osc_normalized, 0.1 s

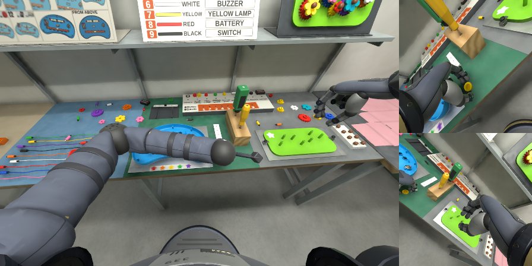R 419 -360 266, 0 0 -100, 97 25 0, 17, tips 15 31 125, 23 63 125, 6 63 125, -10 40 66, -21 39 59. L 434 -96 18, 0 0 -100, -98 18 0, 34, tips 15 -22 124, 24 -71 125, 6 -71 125, -10 -40 66, -21 -39 59. Base. Head 0 49. Camera 128 0 532, 66 0 -75, 0 -100 0

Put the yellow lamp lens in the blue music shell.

[0.000, 0.000, 0.000, 0.000, 0.000, 0.000, 0.65, 0.000, 0.000, 0.000, 0.000, 0.000, 0.000, 0.000, 0.000, 0.000, 0.000, 0.000, 0.000, 0.000, 0.000, 0.000, 0.000, 0.000, 0.000, 0.000, 0.000, 0.000, 0.40, 0.000, -0.026, 0.000, 0.000, 0.036, 0.002, 0.000, 0.025, 0.000, 0.000, 0.000, 0.000, 0.000, 0.000, 0.000, 0.000, 0.000, 0.000, 0.000, 0.000]
